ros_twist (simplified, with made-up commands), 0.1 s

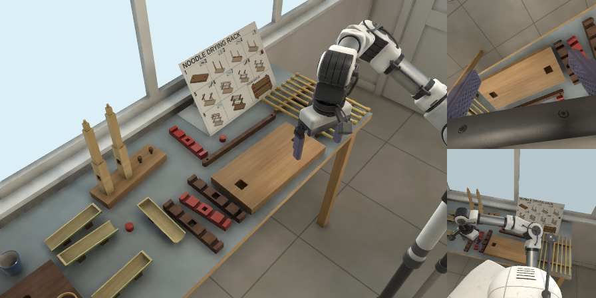R 345 435 395, 0 0 -100, 0 100 0, 110. Base. Camera -156 962 1100, 61 -33 -72, -47 -88 0

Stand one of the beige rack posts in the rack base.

twist: {linear: {x: -0.001, y: 0.000, z: 0.019}, angular: {x: 0.00, y: 0.00, z: 0.00}}
gripper: {position: 0.110}
cmd_vel: {linear: {x: 0.000, y: 0.000}, angular: {z: 0.00}}
